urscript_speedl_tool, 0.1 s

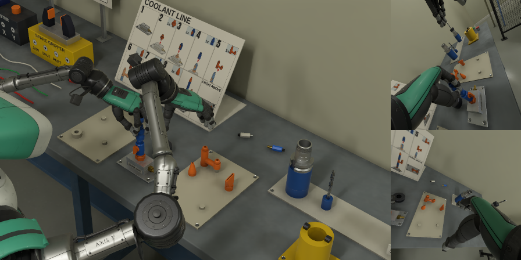R 1 972 1247, 0 100 0, 86 0 50, 96, tips 15 -12 123, 21 106 124, 4 106 125, -13 107 122, -28 104 102. L -132 1113 1405, 25 97 -4, -94 25 25, 2, tips 15 -43 121, 24 -48 123, 3 -71 130, -10 -43 56, -22 -42 51. Camera 1249, 2 62 79, 100 -3 0

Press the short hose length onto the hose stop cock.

speedl(in_tool([0.000, 0.000, 0.000, 0.00, 0.00, 0.00]), a=5) # right
rq_move(0) # right
set_thumb([0.000, 0.000, 0.000]) # right
set_index([0.000, 0.000, 0.000]) # right
set_middle([0.000, 0.000, 0.000]) # right
set_ring([0.000, 0.000, 0.000]) # right
set_little([0.000, 0.000, 0.000]) # right
speedl(in_tool([0.002, 0.005, 0.001, 0.18, -0.02, 0.00]), a=5) # left
rq_move(255) # left
set_thumb([0.000, 0.000, 0.000]) # left
set_index([0.000, 0.000, 0.000]) # left
set_middle([0.000, 0.000, 0.000]) # left
set_ring([0.000, 0.000, 0.000]) # left
set_little([0.000, 0.000, 0.000]) # left
